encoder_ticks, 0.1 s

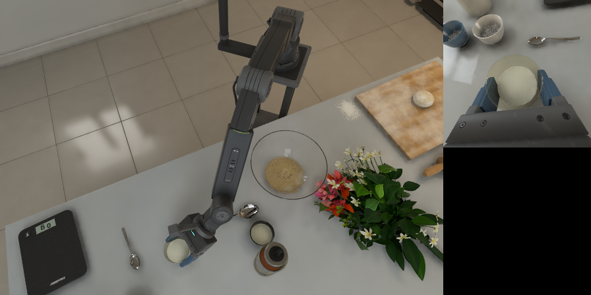R joints 0 72 67 -109 28 -48, 702 -68 69, 68 -45 -57, -55 -83 0, 68. Camera 748 107 900, -42 -20 -89, -37 93 -3
2049,2871,2815,812,2371,1499,68

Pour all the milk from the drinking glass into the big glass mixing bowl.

2049,2871,2815,812,2371,1499,58
